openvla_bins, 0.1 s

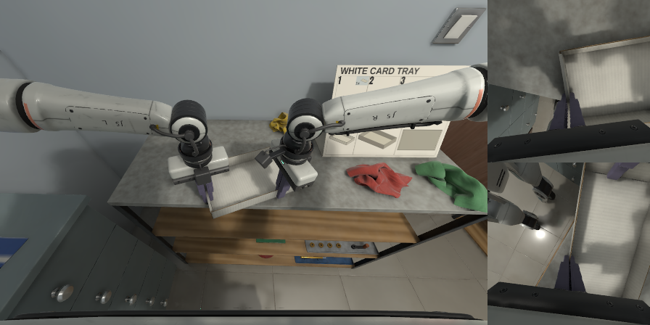R 109 91 503, -1 65 76, -35 -71 61, 1. L -107 100 495, -3 67 74, 94 -23 25, 6. Base. Head 0 49. Camera 1352, 0 -66 -75

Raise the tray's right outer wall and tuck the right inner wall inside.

128 128 128 128 128 128 0 128 128 128 130 131 126 9 128 128 128 128 128
